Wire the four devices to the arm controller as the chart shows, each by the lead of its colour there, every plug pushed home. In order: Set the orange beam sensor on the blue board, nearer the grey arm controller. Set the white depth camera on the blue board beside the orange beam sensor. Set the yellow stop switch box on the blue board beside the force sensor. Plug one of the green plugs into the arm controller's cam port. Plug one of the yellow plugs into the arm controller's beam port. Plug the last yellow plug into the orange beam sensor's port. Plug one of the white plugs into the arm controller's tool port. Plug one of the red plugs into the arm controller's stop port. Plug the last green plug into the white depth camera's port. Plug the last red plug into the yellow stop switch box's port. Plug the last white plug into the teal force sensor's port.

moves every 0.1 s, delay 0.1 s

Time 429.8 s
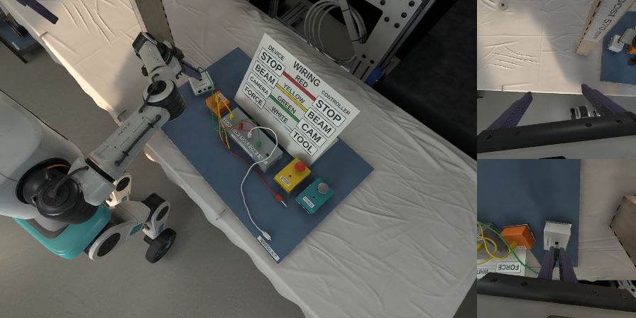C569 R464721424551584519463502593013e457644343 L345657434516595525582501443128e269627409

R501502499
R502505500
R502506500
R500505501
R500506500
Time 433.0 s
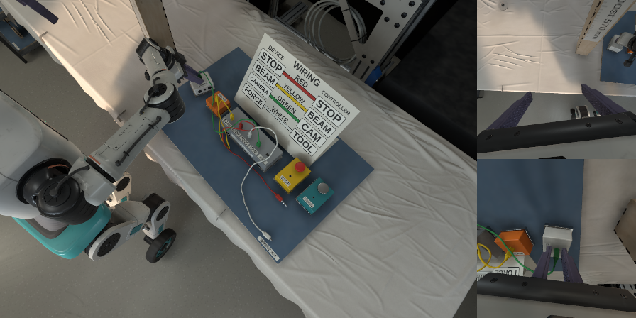C569 R464727424551584518463502593026e456647343 L345657434516595525582501443128e269627409

R492485497
R489480495
R488478495500501500512
R491477497499507502500
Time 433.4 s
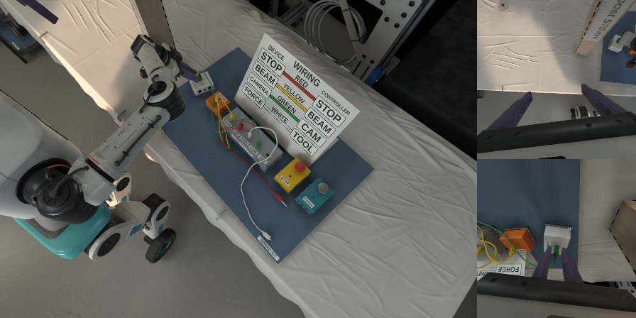C569 R461721422551584519463502593026e457643342 L345657434516595525582501443128e269627409

R495476498498514505500
R497475498498518506500
R498474498498518506500
R500474496499518506500
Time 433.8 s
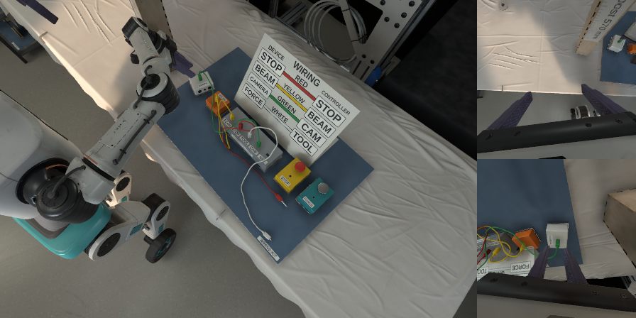C569 R458710421548587508481502598038e453639345 L345657434516595525582501443128e269627409

R502476494499518505500
R504478490500518505500
R506480486500518506500
R510483483501517506500
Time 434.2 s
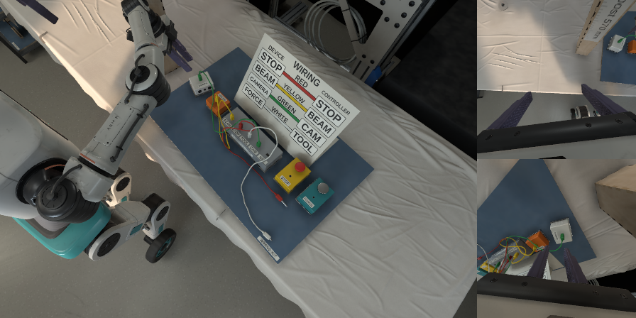C569 R459700418541591495508502600038e449634347 L345657434516595525582501443128e269627409

R512485481501517506500
R513487480501518506500
R514488480501518505500
R514491479502518505500
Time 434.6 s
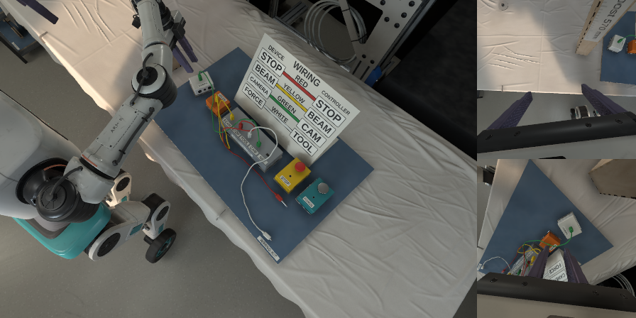C569 R464693410529595487534502594038e455631343 L345657434517595525582501443128e269627409

R514492479502518505500
R515493479503518505500
R514495480503517505500
R515496478503517505500
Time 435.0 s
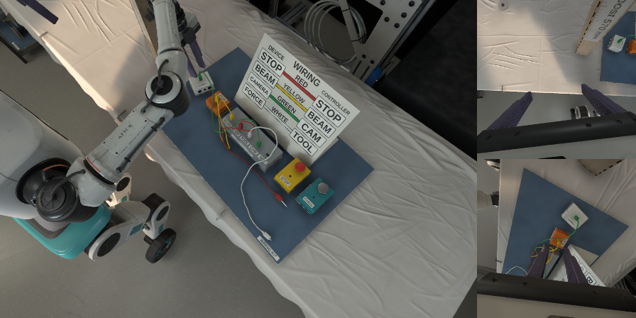C569 R470689401518597484558502581038e465630336 L345657434517595525582501443128e269627409

R515496477503518505500
R515497477504518505500
R514499477504518504500
R514499477504518503500
